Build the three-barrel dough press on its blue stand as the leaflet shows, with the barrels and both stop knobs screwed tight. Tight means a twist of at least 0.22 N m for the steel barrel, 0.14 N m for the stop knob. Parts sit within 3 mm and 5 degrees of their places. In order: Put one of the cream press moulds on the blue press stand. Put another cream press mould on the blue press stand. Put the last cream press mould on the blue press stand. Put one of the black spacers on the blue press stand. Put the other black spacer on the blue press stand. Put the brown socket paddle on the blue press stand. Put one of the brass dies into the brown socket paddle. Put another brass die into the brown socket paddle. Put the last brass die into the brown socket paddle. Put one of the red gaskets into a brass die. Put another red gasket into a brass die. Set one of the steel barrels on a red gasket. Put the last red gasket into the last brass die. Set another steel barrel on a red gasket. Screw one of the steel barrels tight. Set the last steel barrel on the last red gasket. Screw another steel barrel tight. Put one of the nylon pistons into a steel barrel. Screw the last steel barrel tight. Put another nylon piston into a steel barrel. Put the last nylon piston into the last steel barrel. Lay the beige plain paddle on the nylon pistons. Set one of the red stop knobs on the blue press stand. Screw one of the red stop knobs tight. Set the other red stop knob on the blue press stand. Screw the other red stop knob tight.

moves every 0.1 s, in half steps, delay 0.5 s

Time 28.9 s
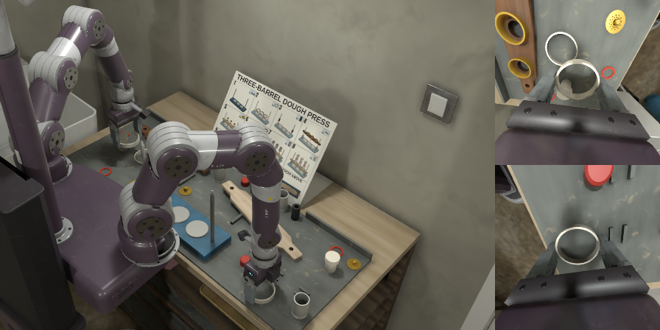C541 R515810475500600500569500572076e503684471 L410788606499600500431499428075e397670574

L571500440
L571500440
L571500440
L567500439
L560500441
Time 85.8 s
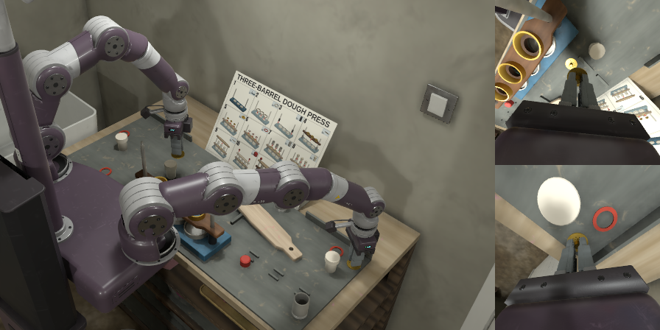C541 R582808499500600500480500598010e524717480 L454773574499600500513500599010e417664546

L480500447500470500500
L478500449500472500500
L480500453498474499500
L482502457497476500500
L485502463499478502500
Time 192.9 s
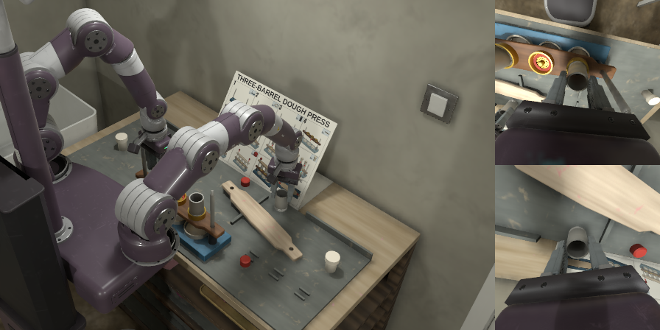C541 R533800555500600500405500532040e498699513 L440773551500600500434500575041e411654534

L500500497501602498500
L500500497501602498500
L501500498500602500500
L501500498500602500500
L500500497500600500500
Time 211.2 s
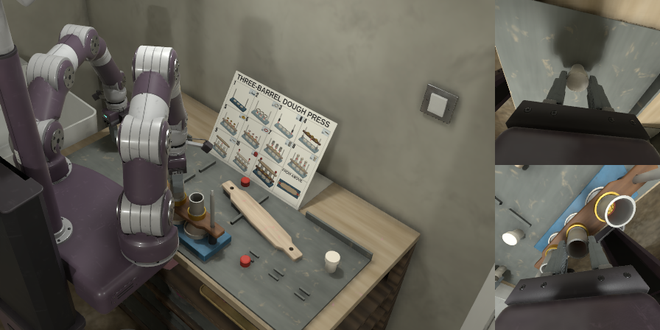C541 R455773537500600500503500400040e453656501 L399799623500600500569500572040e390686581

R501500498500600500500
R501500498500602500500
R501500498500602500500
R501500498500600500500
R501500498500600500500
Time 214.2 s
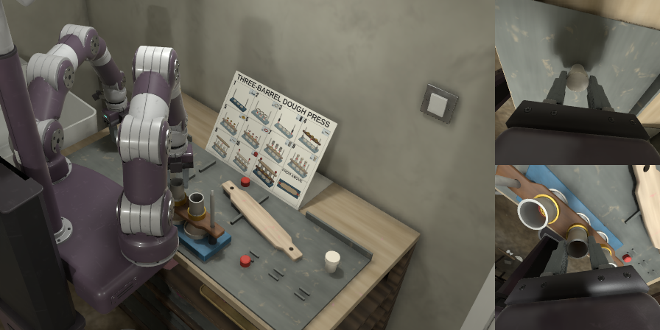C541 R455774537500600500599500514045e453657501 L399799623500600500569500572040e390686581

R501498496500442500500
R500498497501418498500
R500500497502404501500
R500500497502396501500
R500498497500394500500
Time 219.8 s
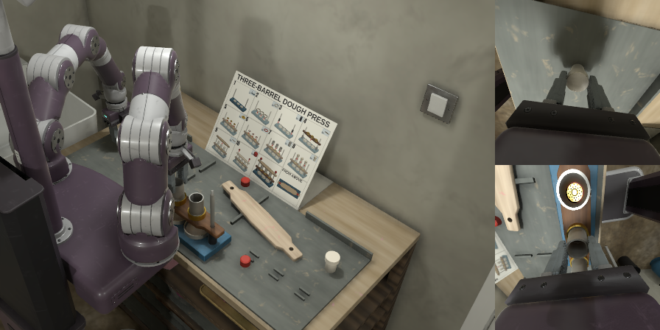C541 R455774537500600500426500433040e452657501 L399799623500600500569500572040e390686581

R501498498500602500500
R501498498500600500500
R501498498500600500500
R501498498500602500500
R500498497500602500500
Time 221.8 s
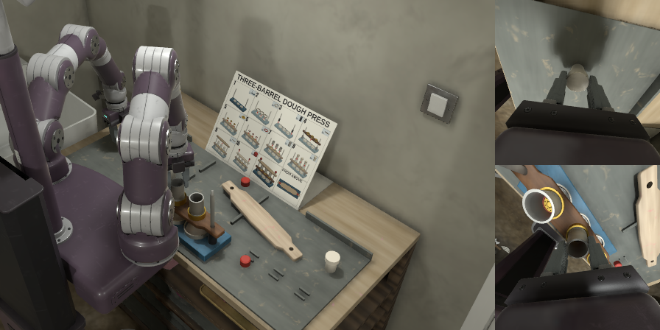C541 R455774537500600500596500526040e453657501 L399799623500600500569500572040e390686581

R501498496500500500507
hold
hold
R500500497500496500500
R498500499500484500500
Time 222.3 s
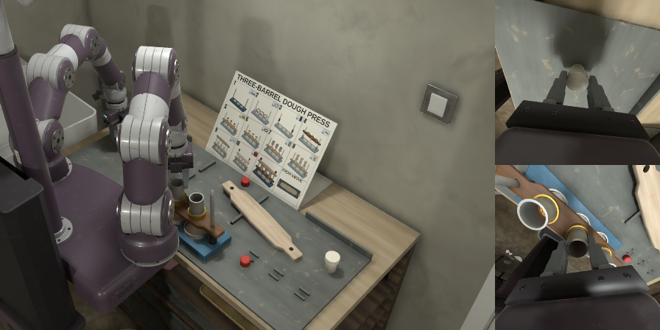C541 R455774537500600500599500514040e452657501 L399799623500600500569500572040e390686581

R500498497500468500500
R500498497500442500500
R501498498502420501500
R501498498502404501500
R500498497500396500500
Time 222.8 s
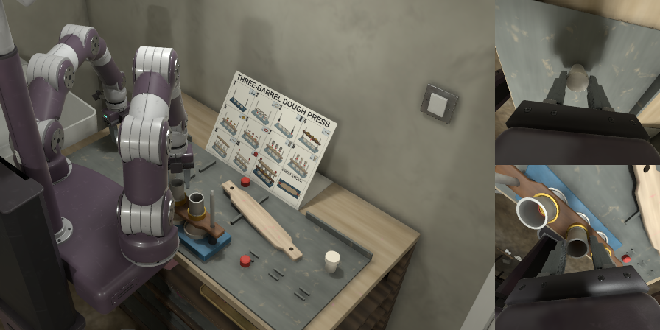C541 R455774537500600500598500519047e452657501 L399799623500600500569500572040e390686581

R500498497500394500500
R500498497500394500500
R500500497500394500500
R500500497500394500500
R500498497500394500500
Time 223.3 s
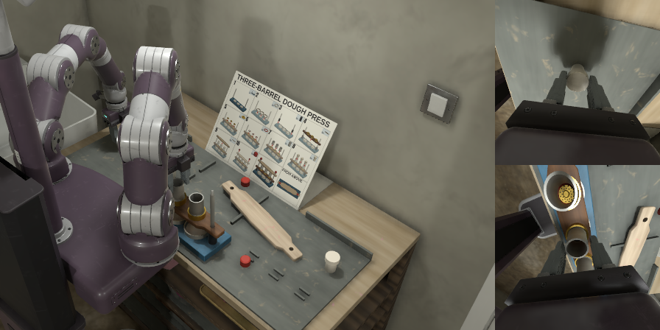C541 R455774537500600500558500582047e453657501 L399799623500600500569500572040e390686581

R500498497502394501500
R500498497502394501500
R501498498500394500500
R501498498500394500500
R500498497500394500500
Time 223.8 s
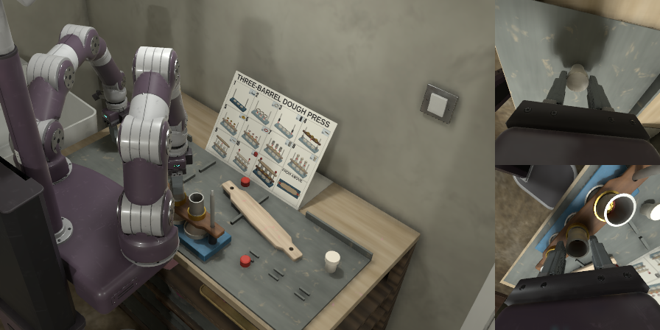C541 R455774537500600500471500596047e452657501 L399799623500600500569500572040e390686581

R501498496500394500500
R500500497501394498500
R500500497501394498500
R500498497500394500500
R501498498500394500500
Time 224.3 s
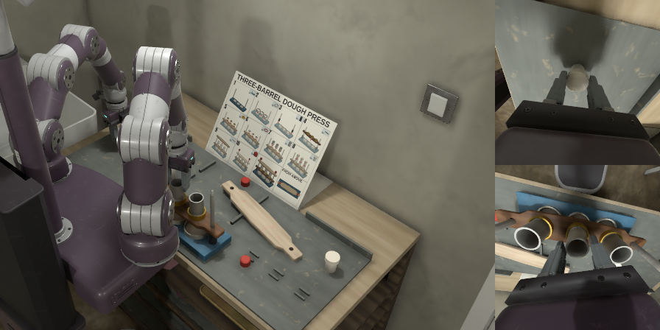C541 R455774537499600500404499527047e453657501 L399799623500600500569500572040e390686581

R501498498500394500500
R500498497500394500500
R500498497500394500500
R500498497502394501500
R501498498502394501500
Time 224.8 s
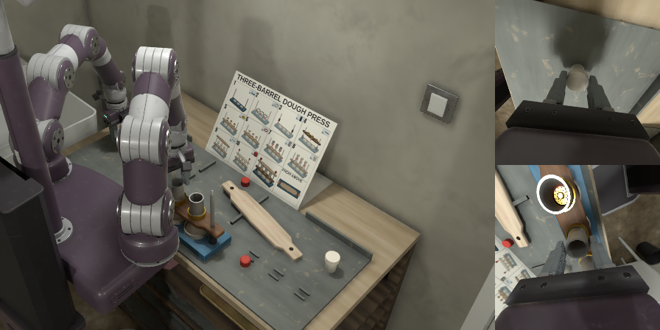C541 R455774537500600500426500433047e452657501 L399799623501600500569500572040e390686581

R503500497501394498500
R501500496501394498500
R500498497500398500500
R500498497500408500500
R500498497502432501500
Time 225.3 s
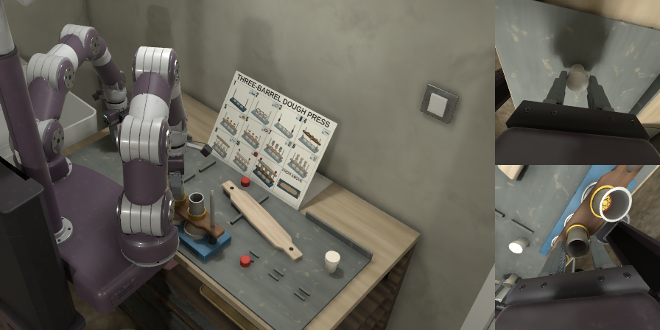C541 R455774537500600500517500401047e452657501 L399799623500600500569500572040e390686581

R500498497502458501500
R501498498500480500500
hold
hold
R500500497500500500489
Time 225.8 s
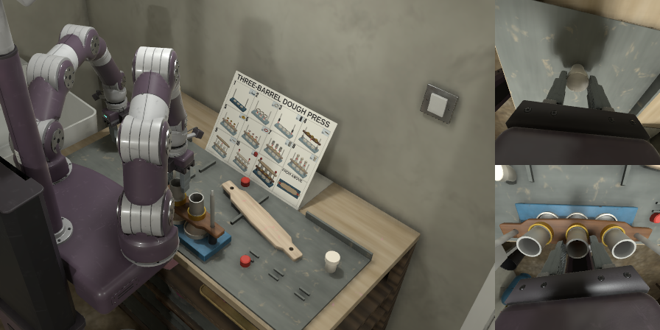C541 R455774537500600500589500454047e452657501 L399799623500600500569500572040e390686581

hold
R501498496500502500500
R500498497500512500500
R500498497500526500500
R500498497500550500500
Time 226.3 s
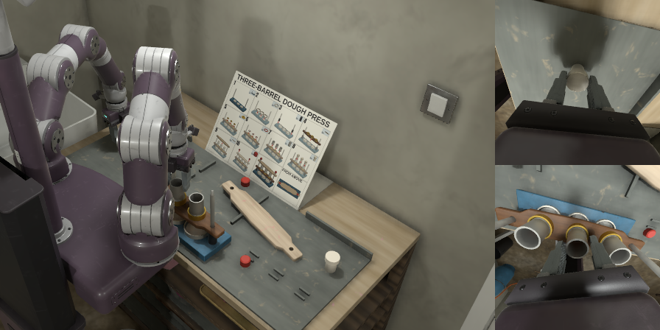C541 R455774537500600500594500467040e452657501 L399799623500600500569500572040e390686581

R500498497500570500500
R500498497500586500500
R500498497500596500500
R500498497500600500500
R500498497500600500500
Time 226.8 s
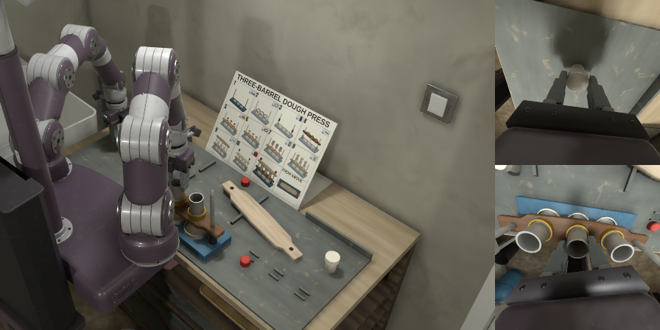C541 R455774537500600500588500453040e452657501 L399799623500600500569500572040e390686581

R500498497500602500500
R500498497500602500500
R500498497500602500500
R501498498500600500500
R501498498500600500500
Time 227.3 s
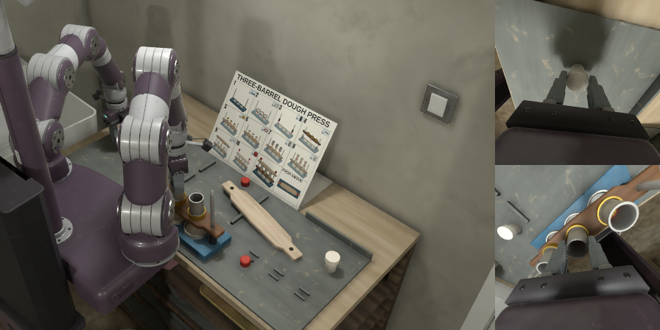C541 R455774537500600500513500401040e452657501 L399799623500600500569500572040e390686581

R500498497500602500500
R500498497500602500500
R501498498500600500500
R501498498500600500500
R501498498500602500500
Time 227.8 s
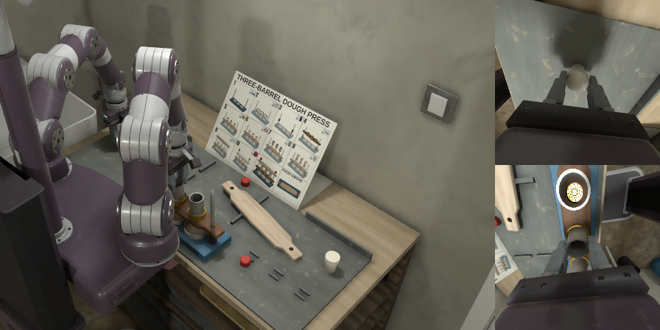C541 R455774537500600500433500426040e452657501 L399799623500600500569500572040e390686581

R501498498500602500500
R501498498500602500500
R501498498500600500500
R500498497501600498500
R500500497501602498500
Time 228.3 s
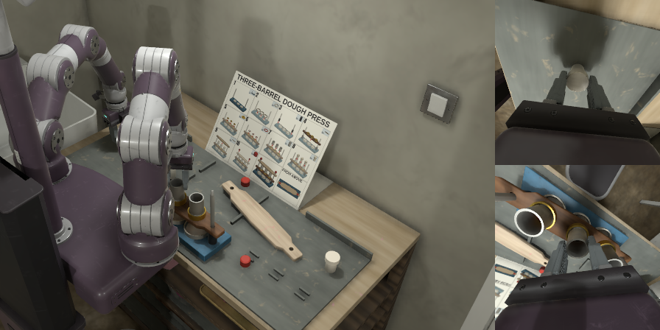C541 R455774537500600500402500522040e453657501 L399799623501600500569500572040e390687581

R501498498500602500500
R503498497500602500500
R503500497500602500500
R501500496502600501500
R501500496501600498500
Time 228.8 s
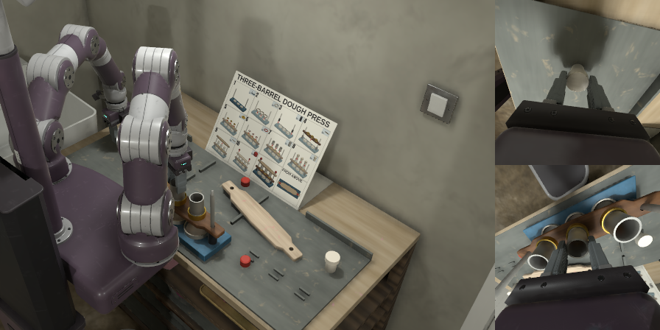C541 R455774537500600500462500592040e452657501 L399799623500600500569500572040e390686581

R501500496500602500500
R501500496500600500500
R501500496500592500500
R501500496500580500500
R501500496500558500500
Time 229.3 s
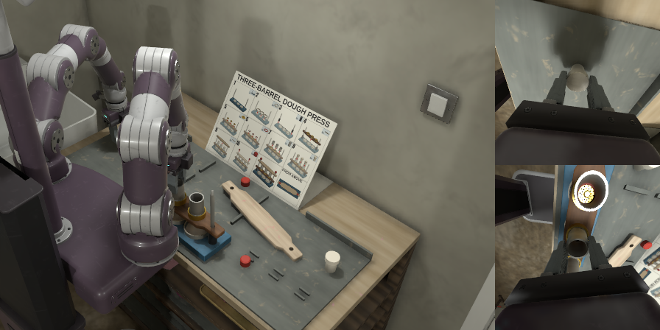C541 R455774537499600500554500584040e453657501 L399799623500600500569500572040e390686581

R501498496500536500500
R501498496500518500500
hold
hold
R501498496499498502514
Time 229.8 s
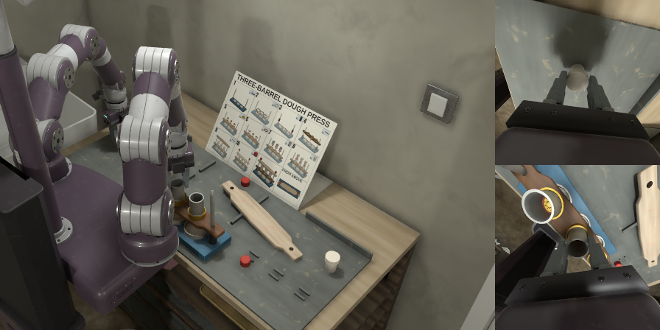C541 R455774537500600501597500526040e453657501 L399799623500600500569500572040e390686581

R501498496499498502507
R500498497500498500500
R500500497501486498500
R500500497500470500500
R500498497500446500500
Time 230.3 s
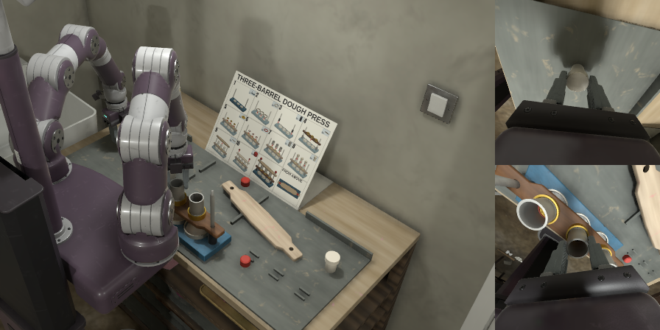C541 R455774537500600501599500514042e452657501 L399799623500600500569500572040e390686581

R501498498500424500500
R501498498500410500500
R498498499500402500500
R498500499502398501500
R500500497502398501500
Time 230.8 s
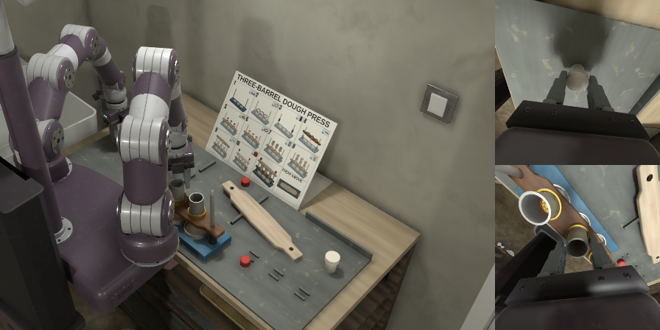C541 R455774537500600500593500537047e453657501 L399799623500600500569500572040e390686581

R501498496500398500500
R500498497500396500500
R500498500500396500500
R501498498500400500500
R500498497500406500500
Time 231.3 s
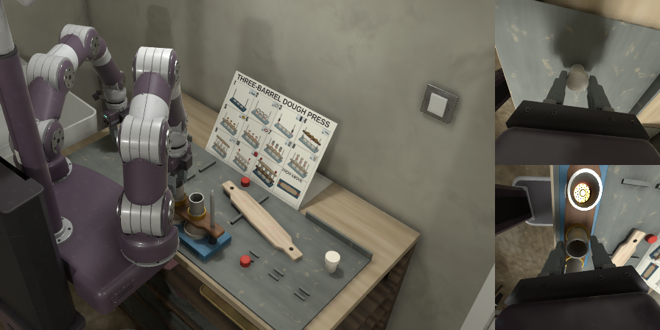C541 R455775537499600500527500596047e453657501 L399799623501600500569500572040e390686581

R501500496500414500500
R500500497500436500500
R500498497500460500500
R500498497500482500500
hold
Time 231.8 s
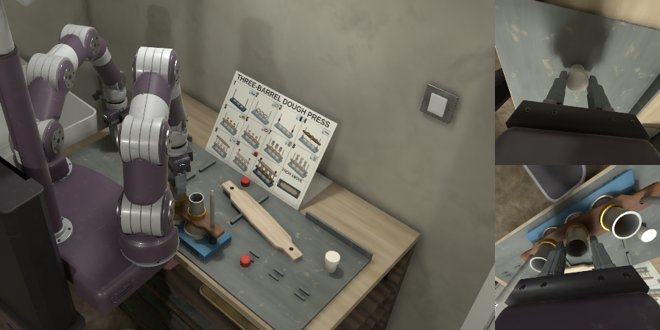C541 R455774537500600500444500583047e452657501 L399799623501600500569500572040e390686581

R501498498502500501500
R501498498502500501494
R500498497500500500500
hold
R500500497500500500494
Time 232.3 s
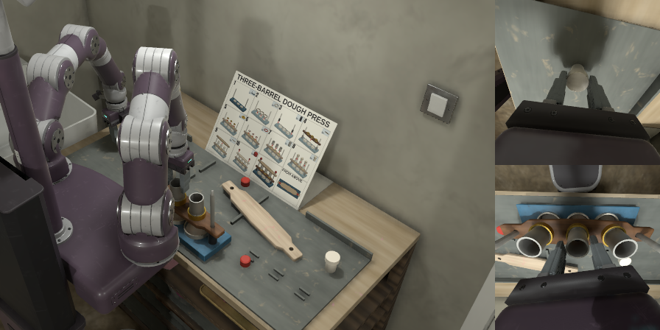C541 R455774537500600499415500553047e452657501 L399799623500600500569500572040e390686581

hold
hold
hold
R500500497500504500500
R500500497500510500500
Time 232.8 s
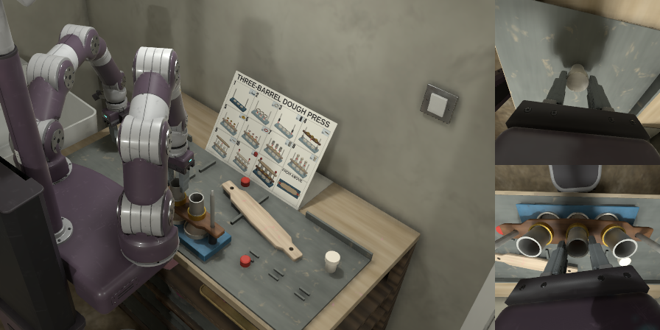C541 R455774537500600500415500552041e453657501 L399799623500600500569500572040e390686581

R500500497500518500500
R500500497500526500500
R500500497500536500500
R500500497500542500500
R500500497500548500500
R500500497500554500500
R500500497500554500500
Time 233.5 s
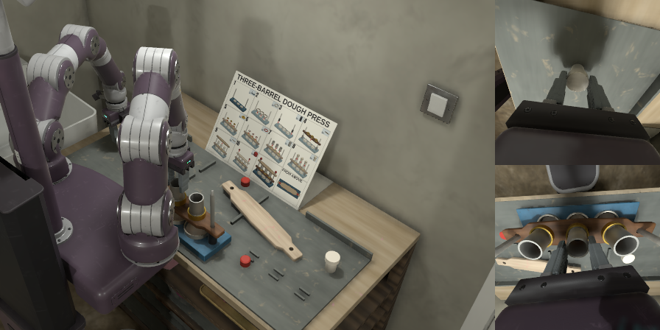C541 R455774537500600500421500561040e453657501 L399799623500600500569500572040e390687581

R500498497500554500500
R500498497500554500500
R500498497500554500500
R500498497500554500500
R500498497500554500500
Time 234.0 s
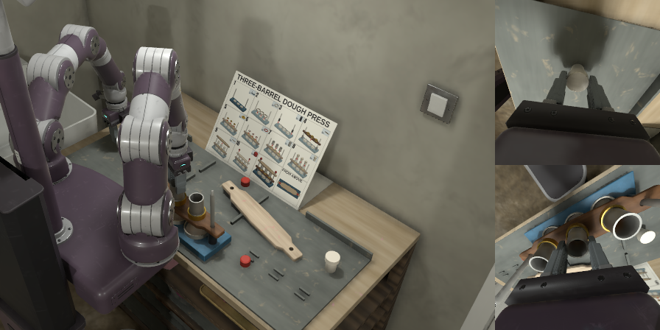C541 R455774537499600500454500589040e453657501 L399799623500600500569500572040e390687581

R500498497500554500500
R500498497500554500500
R501498498500554500500
R501498498500554500500
R500498497500552500500
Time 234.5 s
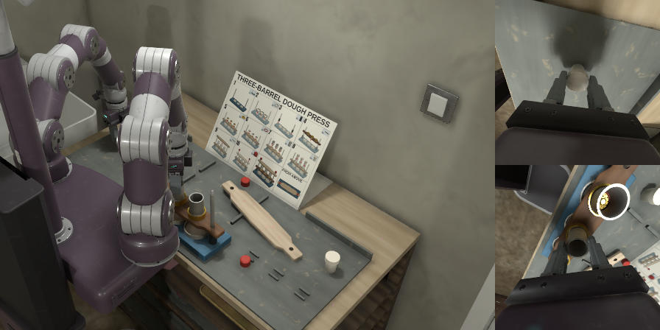C541 R455774537500600500504500600040e453657501 L399799623500600500569500572040e390686581

R500498497500548500500
R501498498500540500500
R500500497500530500504
R498498499500522500500
R500498500500516500500
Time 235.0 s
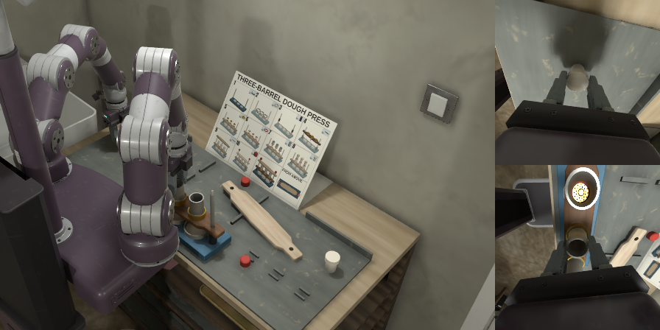C541 R455774537500600500556500583040e453657501 L399799623501600500569500572040e390686581

hold
hold
hold
hold
R500498497500504500492
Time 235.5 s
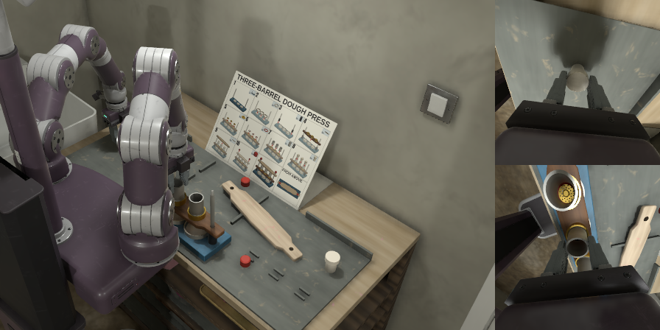C541 R455774537500600500574500567040e452657501 L399799623500600500569500572040e390687581

hold
R501498498500506500500
R501498498500508500500
R501498498500510500500
R501498498500512500500
hold
R501500498502510501500
hold
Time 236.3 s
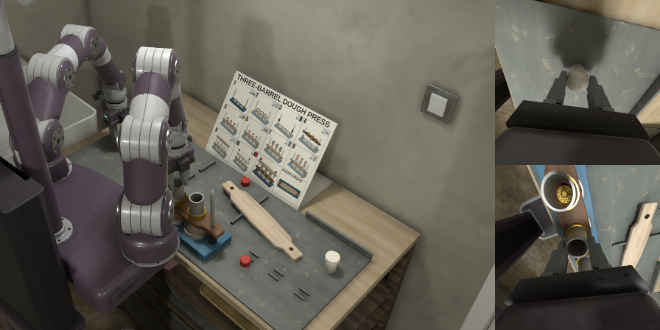C541 R455774537500600500576500565040e453657501 L399799623501600500569500572040e390687581

hold
R500500497501504498514
R500500497501504498508
hold
R500498497
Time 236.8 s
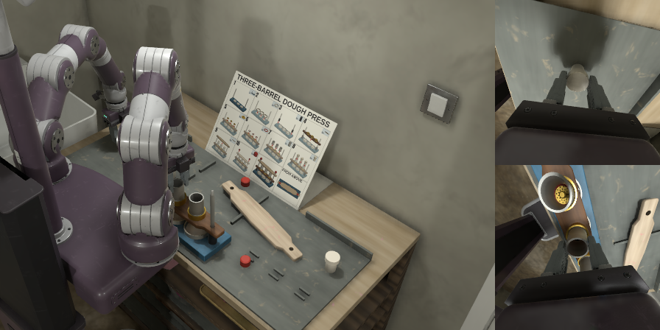C541 R455774537499600500579501561040e453657501 L399799623500600500569500572040e390687581

hold
hold
hold
R500492497 L500494497
R500484497 L500488497
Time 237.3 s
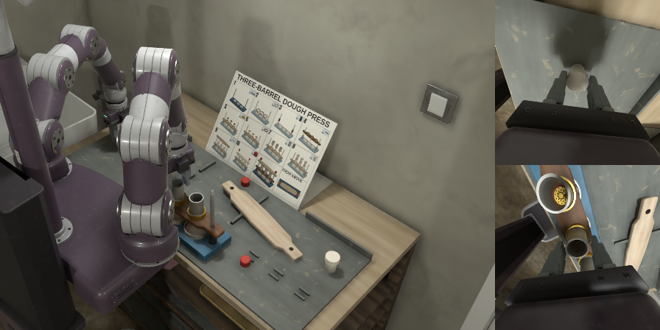C541 R455774537500600500580500560048e453657501 L399799623500600500569500572040e390687581

R501472496 L501478498
R503462497 L501472498
R509458502 L502464494
R522460509499500502505 L505458491
R547472522 L513454485
R570488535 L520452477500502500500
R584498544 L528454468
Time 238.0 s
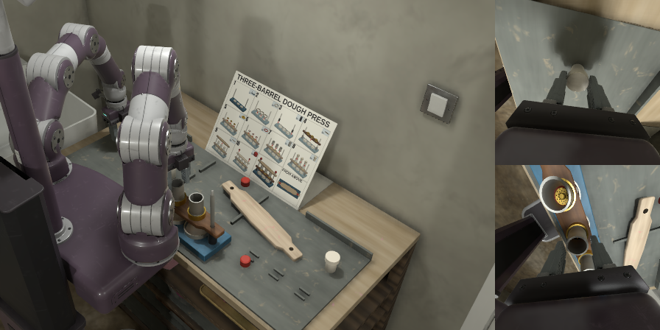C541 R455770537500600501580500560048e452654498 L399797623500600500569500572040e390684580

R589502541500500497500 L533456462499504502500
R590504510500498497500 L537456458
R589508474501494498503 L537458455498504499500
R586510453501490498500 L537458452498504499500
R584512444501490498496 L538458454500504500500
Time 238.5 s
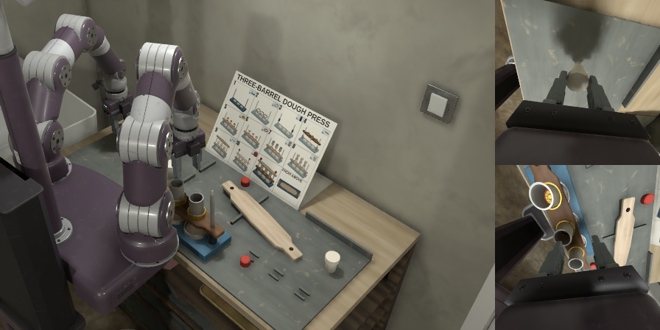C541 R464763543499600500580501560053e457653497 L401787620500600501569499572040e391676576

R585514439501490498500 L538460456500504500500
R588514439500490497500 L538460456497504500500
R587512438500490497506 L538460456497504500500
R585512439500490497500 L537460458
R585514439500490497500 L537464455498504499500
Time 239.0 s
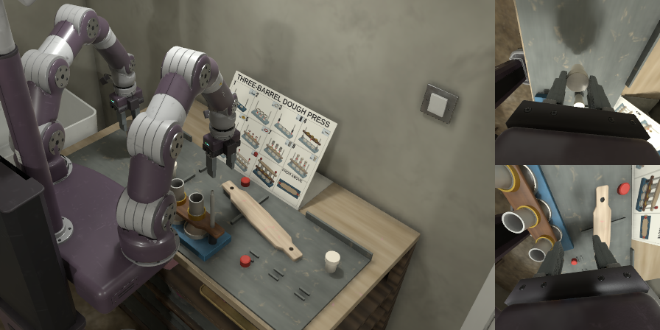C541 R491765542499600500577501564056e472657498 L412774608500600501572499570040e396663564

R585514439498488499500 L538466454498506499500
R585512439498488499500 L539472452500508500500
R585512439500490497500 L539478449500508500500
R584516441500490497500 L541484448498508499500
R581518444498490499500 L540488445497510500500
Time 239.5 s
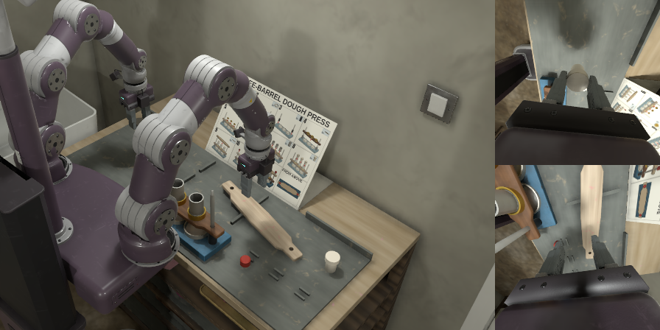C541 R514769526499600501571500570052e485659491 L422764597500600500574500567040e399656554

R579524450498492499500 L540488445498512499500
R571532456500492497500 L540488445498510499500
R566534462498492496500 L538488445498510499500
R560530465498494496500 L535488445498510499500
R553528467500494497500 L523492446498508499500
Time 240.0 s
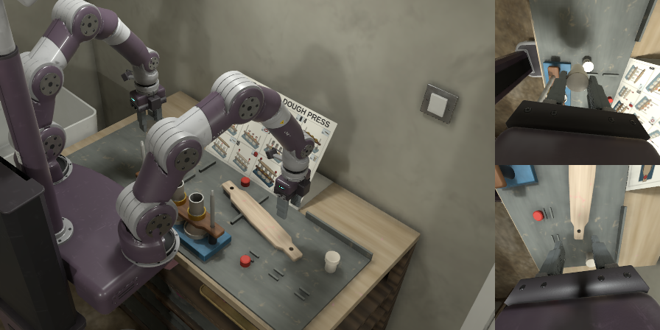C541 R535772512499600501564500577052e496664485 L432758585500600501578500562040e401652546

R548526470 L511494445
R537528476498496499500 L498496448500502500500
R524530484 L488498453
R515530492 L483502459497502500500
R507530495 L482504463
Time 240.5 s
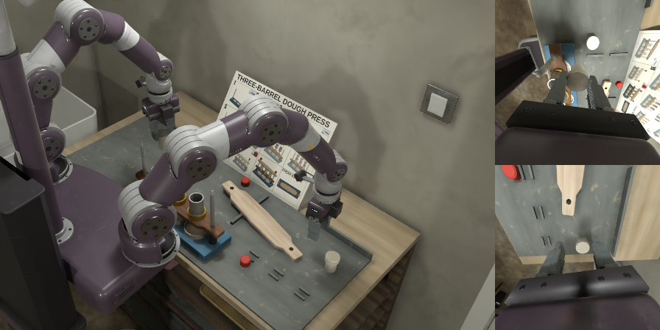C541 R556781500499600500558500581052e511677480 L444755569500600500584500554040e405650537

R503526497501498498500 L484504470
R500520497 L487504475500500500500
R498512499 L490506484
R498508499 L491510489
R497502500 L492510493
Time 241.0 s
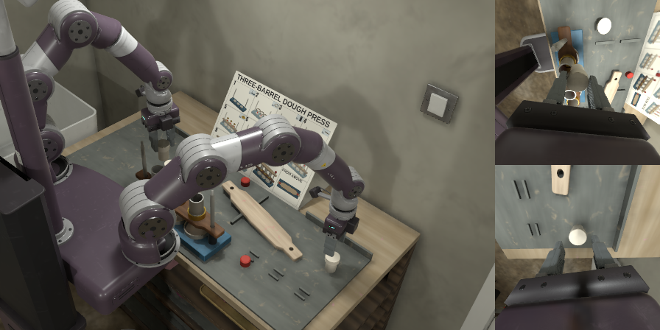C541 R564788495499600500556501583052e516684478 L443755557500600500585500552040e403647531

R497498500 L495506496
hold
hold
hold
hold
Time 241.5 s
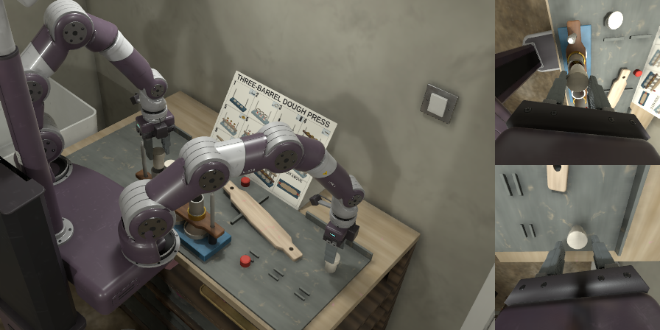C541 R565794495499600500555500583052e517688478 L441757551500600500585500552040e402647529

L497500500
R496496502 L495500503
hold
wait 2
R496500499 L496500499
R496504499 L496502499
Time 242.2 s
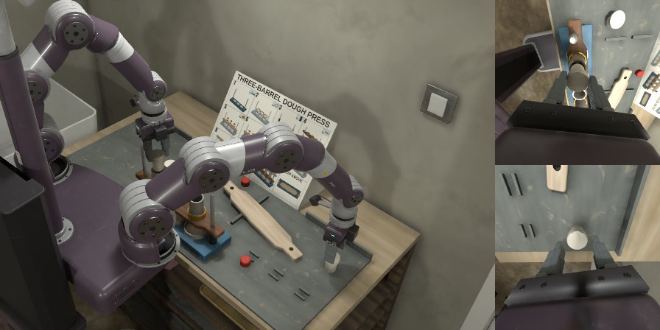C541 R565794495500600500555500583052e517688478 L441758551500600500585500552040e402647529

R497510500 L497506500
R497514500 L498510499
R497514500 L498512499
R497514500 L496514499
R497512500 L496518499
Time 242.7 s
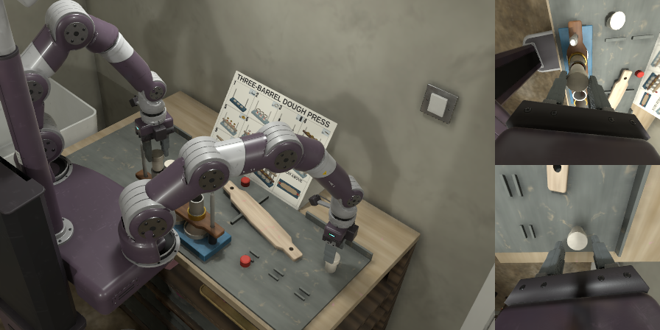C541 R565794495500600500555500583052e517689478 L440759551500600500585500552040e402647529

R497508500 L496522499
R497504500 L497520500
L497518500
R496498499 L497516500
R496498499 L497512500
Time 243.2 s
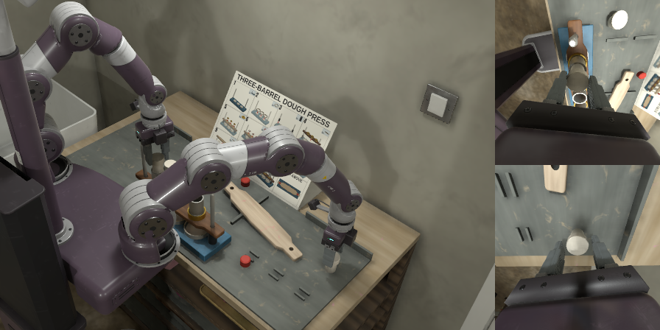C541 R565799495499600500555500583052e518692479 L440763551500600500585500552040e405649531

L497508500
L497506500
L497504500
L497502497
hold
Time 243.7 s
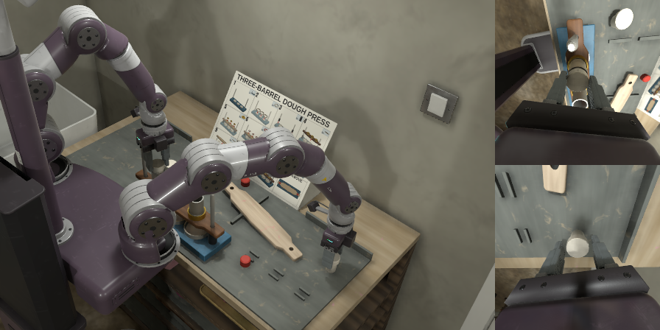C541 R564800495500600500555500583052e518692479 L440768551500600500585500552040e408652532

L497500500
hold
R497498500498502499485 L497498500500500500514
L496498499500500500510
hold
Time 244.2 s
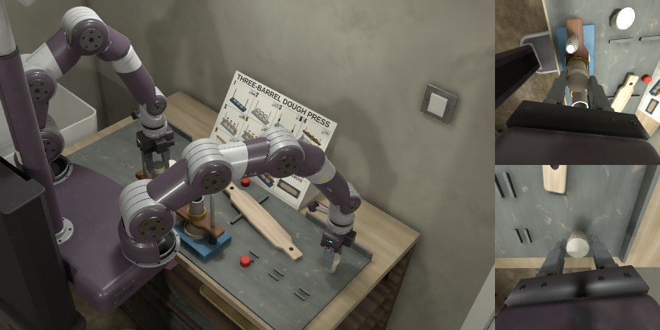C541 R564800495500600500555500583052e518692479 L440770551500600500585500552040e409653533

hold
hold
hold
R498492499 L497494500
R498486499 L497488500
